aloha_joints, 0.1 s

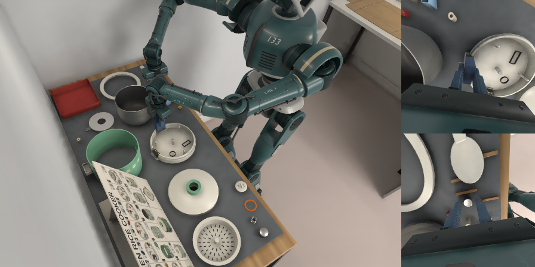R joints 82 64 -110 105 79 -65 -47, 408 -329 36, 0 0 -100, -100 0 0, 34. L joints 76 -6 -88 53 79 -82 70, 509 -87 87, -2 -7 -100, -18 98 -6, 21. Torso joints 448. Base. Camera 812 654 1046, -35 -50 -79, -85 52 5
[1.318, -0.111, -1.527, 0.927, 1.377, -1.431, 1.215, 0.19, 1.425, 1.125, -1.913, 1.826, 1.378, -1.132, -0.814, 0.31, 0.448, 0.000, 0.000, 0.000]

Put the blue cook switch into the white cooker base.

[1.282, -0.071, -1.501, 0.950, 1.389, -1.386, 1.187, 0.00, 1.403, 1.113, -1.917, 1.811, 1.365, -1.109, -0.811, 0.31, 0.448, 0.000, 0.000, 0.000]
